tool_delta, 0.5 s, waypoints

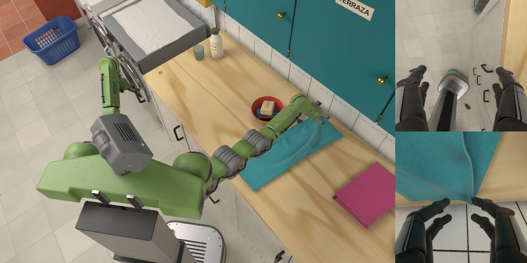R 451 1345 946, 56 78 28, -48 2 88, 40, tips 18 -28 146, 18 28 146, -18 27 146, -18 -27 146. L -550 1221 1057, 0 100 0, 90 0 44, 126, tips 18 74 147, 18 -74 147, -18 -74 147, -18 74 147. Camera 1395, -11 83 55, 99 14 0

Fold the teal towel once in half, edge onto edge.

R499515488500501500501t500500500i500500500m500500500r500500500 L500500500500500500500
